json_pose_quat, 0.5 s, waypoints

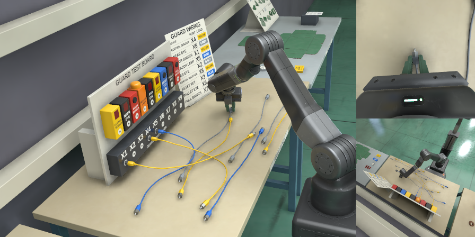R 576 -469 17, 8 -37 -93, -98 -21 0, 16. Base. Camera -36 1201 914, 42 -78 -46, -90 -42 -10
{"arm": {"position": [0.576, -0.469, 0.017], "rotation": [0.121, 0.763, -0.618, 0.149], "gripper": 0.016}, "base": [0.000, 0.000, 0.000]}

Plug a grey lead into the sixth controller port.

{"arm": {"position": [0.577, -0.464, 0.044], "rotation": [0.117, 0.778, -0.598, 0.151], "gripper": 0.000}}
